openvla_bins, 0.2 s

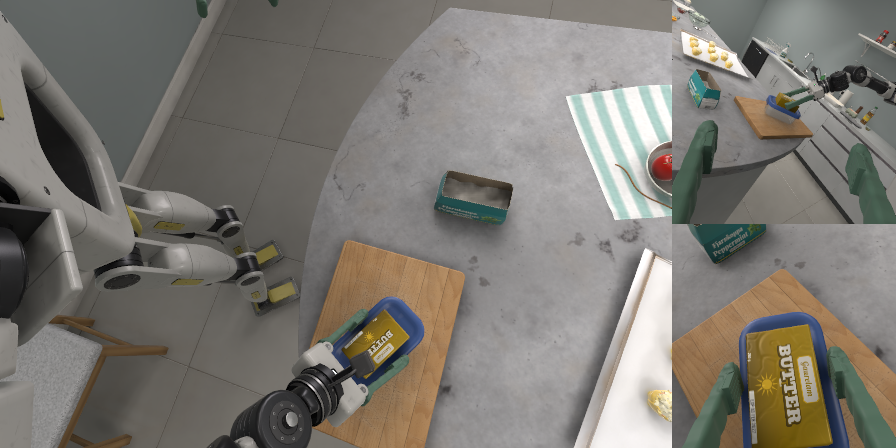R 70 196 640, 59 -18 79, 65 68 -33, 83. L -178 -410 702, 46 86 -22, -85 36 -38, 124. Camera 786, -15 -31 -94

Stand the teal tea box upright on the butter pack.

128 128 128 128 128 128 185 128 128 128 128 128 128 255
